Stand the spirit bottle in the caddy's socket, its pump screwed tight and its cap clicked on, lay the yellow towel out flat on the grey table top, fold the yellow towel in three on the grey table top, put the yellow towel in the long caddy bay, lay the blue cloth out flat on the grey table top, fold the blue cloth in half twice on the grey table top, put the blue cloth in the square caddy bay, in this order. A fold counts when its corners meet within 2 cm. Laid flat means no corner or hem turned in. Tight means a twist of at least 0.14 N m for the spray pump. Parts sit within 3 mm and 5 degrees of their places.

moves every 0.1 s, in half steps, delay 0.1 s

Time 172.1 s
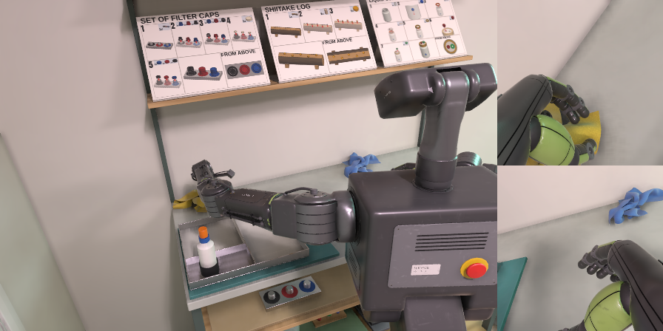C524 R610631486421561503504500600083t515497624i521595625m504596625r488597621l473595607e704628415 L455665540500600500486500401029t515475624i523431625m506431625r490460565l479461559e471608445

Lt500502500i500499500m500499500r500500501l500500501
Ll500500501
hold
hold
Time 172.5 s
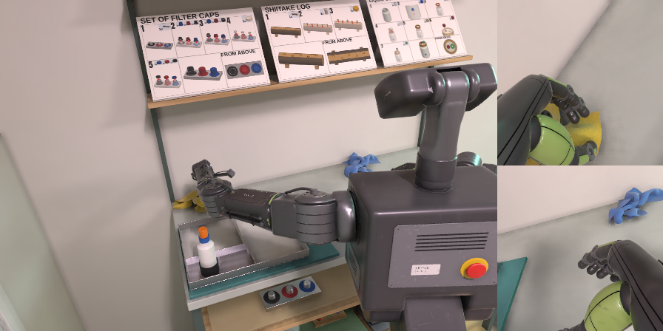C524 R610631486421561503504500600083t515497624i521595625m504596625r488597621l473595607e704628415 L455665540500600500486500401031t515476624i523430625m506430625r490460566l478461560e471608445

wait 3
L501498499
L500502500
L500504500
L499506501
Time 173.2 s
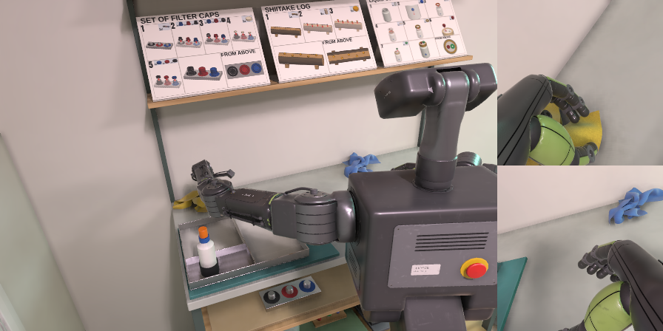C524 R610631486421561503504500600083t515497624i521595625m504596625r488597621l473595607e704628415 L455666541500600500486500401033t515477624i523430625m506430625r490460566l478461560e471608446

L499506501
L500506500
L499508499
L500510497
